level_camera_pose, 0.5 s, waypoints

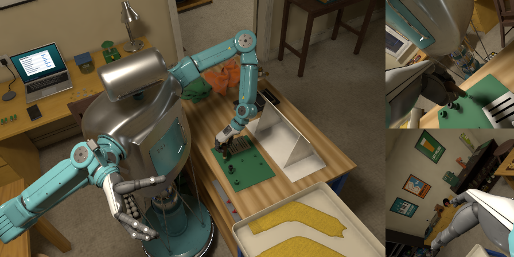R -145 581 318, 99 0 -16, -15 29 -94, 96, tips 15 -12 123, 21 106 124, 4 106 125. L 24 1097 877, 0 100 0, 91 0 41, 19, tips 15 -31 124, 23 -64 125, 6 -64 124. Base. Camera 1223, -8 73 68, 99 11 0
R464645329599500484485529406096t500500500i500500500m500500500 L506774469500600500591500541019t500500500i500500500m500500500 B500500500

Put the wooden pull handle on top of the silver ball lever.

L525739490523597506592476531004t502479493i498512496m500511496
